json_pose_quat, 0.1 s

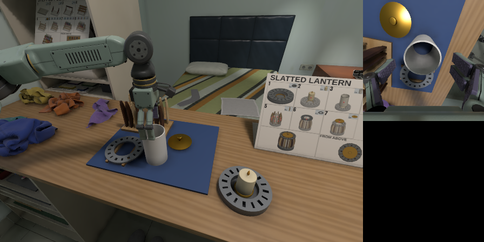R 652 -132 939, 0 0 -100, -100 -9 0, 108. Base. Camera 232 -313 1265, 81 16 -57, 17 -98 -2
{"arm": {"position": [0.652, -0.132, 0.939], "rotation": [0.001, 0.737, -0.675, 0.001], "gripper": 0.108}, "base": [0.000, 0.000, 0.000]}

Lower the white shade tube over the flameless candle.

{"arm": {"position": [0.653, -0.132, 0.938], "rotation": [0.000, 0.737, -0.675, 0.002]}}
